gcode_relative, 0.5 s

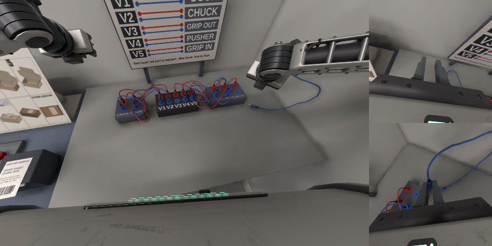R 490 -334 143, 52 -45 -72, -66 -75 0, 11. L 554 300 239, 75 13 -64, 17 -98 0, 23. Base. Head -3 57. Camera 109 -4 464, 54 -3 -84, -6 -100 0

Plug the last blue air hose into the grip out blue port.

T1 G91 G1 X21.7 Y34.7 Z-2.0 A-8.8 B-10.5 C28.9 S0.0
